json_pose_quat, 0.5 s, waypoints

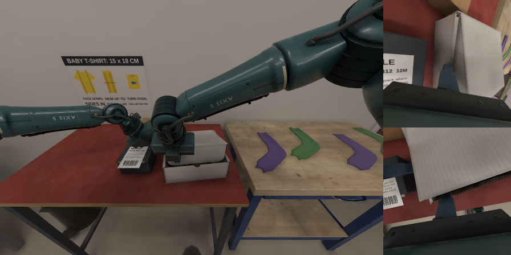R 426 48 118, 34 0 -94, -1 -100 0, 0. L 514 122 92, 20 -55 -81, -3 -83 55, 0. Base. Head 0 32. Camera 118 0 430, 85 0 -52, 0 -100 0
{"right": {"position": [0.426, 0.048, 0.118], "rotation": [0.000, 0.985, -0.004, 0.171], "gripper": 0.000}, "left": {"position": [0.514, 0.122, 0.092], "rotation": [0.289, 0.952, 0.014, 0.100], "gripper": 0.000}, "base": [0.000, 0.000, 0.000], "head": [0.001, 0.551]}

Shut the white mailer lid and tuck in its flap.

{"right": {"position": [0.424, 0.047, 0.101], "rotation": [0.001, 0.985, -0.005, 0.171], "gripper": 0.002}, "left": {"position": [0.512, 0.122, 0.083], "rotation": [0.282, 0.955, 0.013, 0.093]}, "head": [0.003, 0.553]}
